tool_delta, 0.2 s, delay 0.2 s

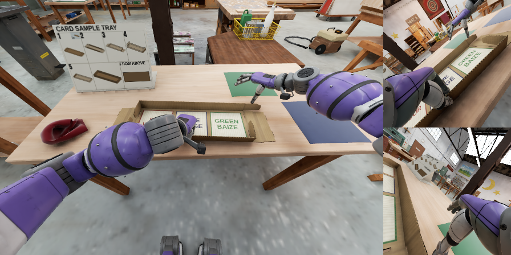R 256 374 511, -29 91 31, -62 -42 67, 96, tips 15 -10 124, 21 104 125, 4 105 125, -12 105 122. L -8 402 274, 3 99 11, -27 12 -96, 0, tips 15 -40 124, 21 -53 126, 5 -52 125, -12 -47 119. Base. Camera 1273, 0 78 62, 100 0 0

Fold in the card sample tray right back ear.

R499497506500500500500t500501500i500500500m500500500 L500501506499500500500t495471486i499521490m499502499r500503499 B500500500
